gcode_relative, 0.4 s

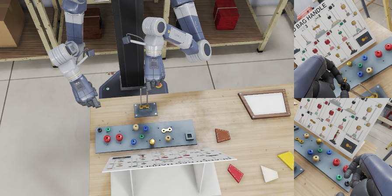R 457 -152 133, -9 34 -94, 96 26 1, 17, tips 17 24 107, 17 70 108, 6 43 74, -10 40 66, -21 39 59. L 443 55 190, 0 -8 -100, -100 0 0, 5, tips 18 -32 107, 18 -60 108, 7 -44 65, -10 -42 58, -22 -42 52. Base. Camera 1102 -10 1101, -55 5 -83, 9 100 0

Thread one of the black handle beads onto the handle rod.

T1 G91 G1 X0.0 Y0.0 Z0.0 A0.0 B0.0 C0.0 S17.3
T2 G91 G1 X2.6 Y2.9 Z-7.1 A0.0 B0.0 C0.0 S0.0
